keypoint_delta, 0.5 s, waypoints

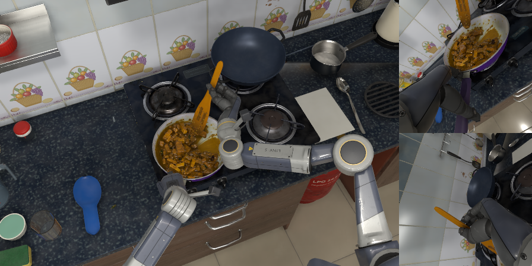R 17 973 772, -64 -13 76, 68 39 63, 0, tips 15 36 124, 22 52 126, 4 51 126, -12 49 121, -27 53 108. L -89 1166 503, 0 100 0, 27 0 -96, 90, tips 16 6 125, 22 -99 126, 6 -99 126, -10 -41 62, -22 -40 57. Base. Camera 1351, -2 85 53, 100 2 0

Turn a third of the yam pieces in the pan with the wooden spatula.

R534550522497499498503504503t503524490i498484493m500496498r501496498l500500500 L501500500497501505501501496t498498500i501501500m500499500r500499499l501500500 B500500500
